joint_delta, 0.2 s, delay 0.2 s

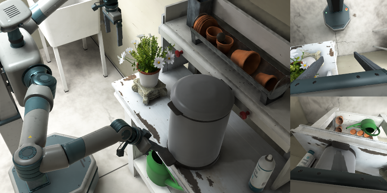R joints 73 117 -75 120 -100 47 -170, 413 -694 104, 63 -17 -76, 6 98 -17, 0. L joints 113 10 -81 91 -67 102 -94, 521 -45 259, 0 0 -100, 0 100 0, 128. Torso joints 654. Camera -55 -1361 1280, 35 60 -72, 86 -51 0

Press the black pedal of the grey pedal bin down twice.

R501498488497484482507501
